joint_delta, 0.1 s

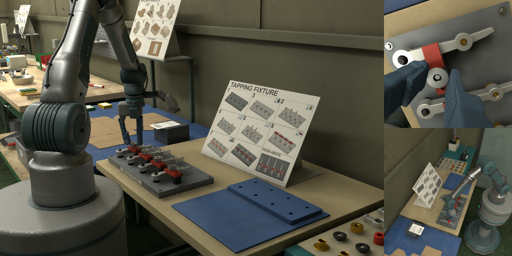R joints -38 33 108 0 38 167, 444 320 72, 0 0 -100, 77 -63 0, 25. Torso joints 225. Base. Camera -344 -984 560, 60 75 -28, 78 -63 -3

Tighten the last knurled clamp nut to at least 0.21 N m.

R502499498507505494475 B500500500
